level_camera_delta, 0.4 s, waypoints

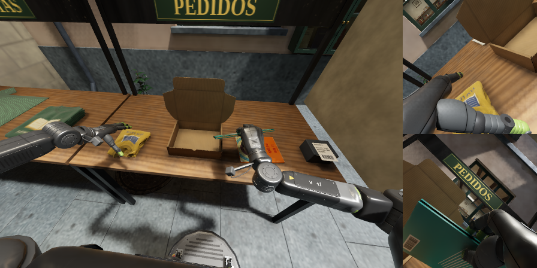R 174 413 403, 6 60 80, -15 -79 60, 3, tips 13 35 125, 28 52 124, 4 53 126, -12 54 122, -27 55 109. L -391 487 416, 4 99 13, -28 14 -95, 96, tips 80 10 105, 25 -136 106, 4 -143 111, -22 -144 99, -36 -119 90. Base. Camera 1463, 0 72 70, 100 0 0

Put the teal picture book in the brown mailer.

R472499516500500500497t504533485i491485492m501494497r501496498l501497499 L499500500500500500499t500500500i500498498m500500500r500499498l500500500 B500500500
